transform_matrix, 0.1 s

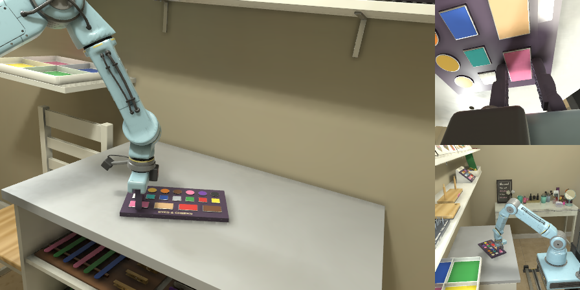R 490 -264 26, 0 0 -100, -86 -51 0, 29. Camera -145 -758 478, 86 39 -34, 45 -89 10
matrix: 0.506 -0.862 -0.002 0.490 -0.862 -0.506 0.000 -0.264 -0.001 0.001 -1.000 0.026; gripper: 0.029

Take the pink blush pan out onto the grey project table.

matrix: 0.506 -0.863 -0.005 0.491 -0.863 -0.506 -0.001 -0.264 -0.002 0.004 -1.000 0.032; gripper: 0.000
